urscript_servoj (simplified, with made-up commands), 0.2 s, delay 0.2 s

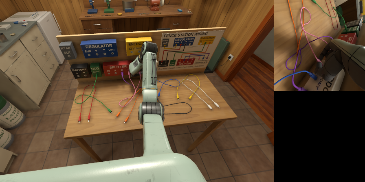R joints -82 55 63 20 -98 -105, 145 756 105, 34 46 -82, -92 1 -38, 0, tips 22 42 129, 25 69 131, 8 54 78, -14 50 70. Torso joints 564. Base. Head 83 48. Camera 39 78 682, 8 66 -74, 99 -12 0
servoj([-1.4267, 0.9653, 1.1045, 0.3433, -1.7052, -1.8381])
rq_move(254)
set_thumb([0.022, 0.042, 0.129])
set_index([0.025, 0.069, 0.131])
set_middle([0.008, 0.054, 0.078])
set_ring([-0.014, 0.050, 0.070])
set_torso([0.564])
set_base([0.000, 0.000, 0.0000])
set_head([1.4516, 0.8385])

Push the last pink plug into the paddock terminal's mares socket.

servoj([-1.4270, 0.9667, 1.1012, 0.3432, -1.7038, -1.8390])
set_thumb([0.022, 0.048, 0.127])
set_index([0.025, 0.064, 0.128])
set_middle([0.008, 0.054, 0.076])
set_ring([-0.014, 0.051, 0.068])
set_base([0.000, 0.000, -0.0001])
